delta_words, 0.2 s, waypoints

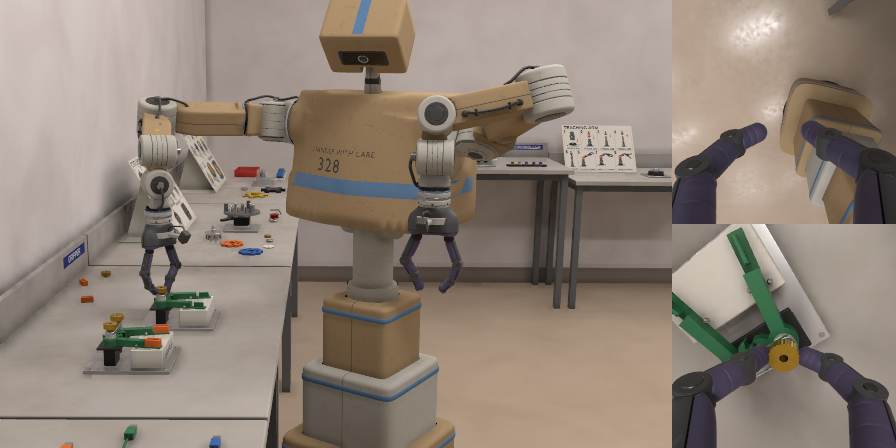R -387 513 1835, 0 100 0, -56 0 -83, 20, tips 0 -19 145, 0 18 146. L 180 412 1512, 0 100 0, -95 0 32, 27, tips 0 22 146, 0 -22 146. Base. Camera 602, 0 20 98, 100 -1 0

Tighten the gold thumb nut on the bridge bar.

R left 1 cw 9 close 15t500503499i500497499 L right 0 tipaway 0 close 1t500501500i500500500 B500500500
